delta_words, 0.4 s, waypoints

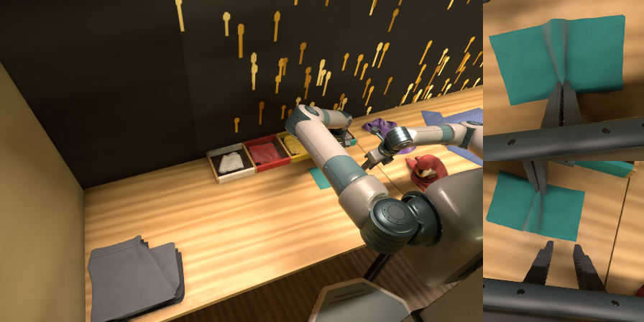R 543 1001 882, -10 96 28, 91 -2 42, 38. L 423 1077 979, 2 100 -7, -94 0 -34, 3. Base. Camera 1097, -1 73 68, 100 1 0

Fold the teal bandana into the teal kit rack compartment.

R left 50 down 12 near 1 tipnear 2 cw 3 L left 5 up 1 away 13 tipaway 0 close 2 B500500500
